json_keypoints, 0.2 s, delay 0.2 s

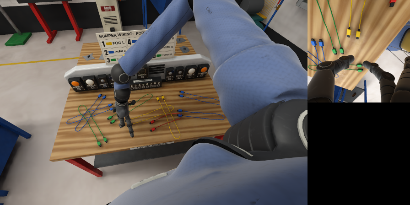R 592 -84 1004, 8 19 -98, -100 1 -8, 76, tips 0 -24 177, 15 126 156, -15 23 179. Base. Head -30 53. Camera 122 -45 1749, 52 -31 -80, -51 -86 0
{"arm": {"points": [582.3, -106.5, 1121.4, 639.4, -83.9, 1007.7, 543.6, -83.3, 1000.3], "thumb": [0.0, -24.1, 176.8], "index": [15.2, 126.0, 155.5], "middle": [-15.2, 23.1, 178.5]}, "base": [0.0, 0.0, 0.000], "head": [-0.532, 0.918]}

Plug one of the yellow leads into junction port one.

{"arm": {"points": [631.3, -180.9, 1053.4, 683.3, -142.2, 941.6, 589.8, -162.8, 932.3], "thumb": [0.0, -24.0, 177.2], "index": [15.2, 126.3, 155.3], "middle": [-15.2, 22.9, 178.5]}}
